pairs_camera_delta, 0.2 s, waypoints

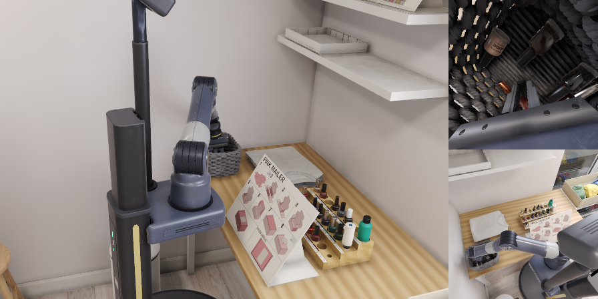R -15 47 2200, 22 90 37, -96 14 23, 17. Base. Camera 1034, 4 -90 -44

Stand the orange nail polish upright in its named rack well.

position x=-1 y=-5 z=-4 grip=-6 | base forward=+0 left=+0 turn_left=+0.0
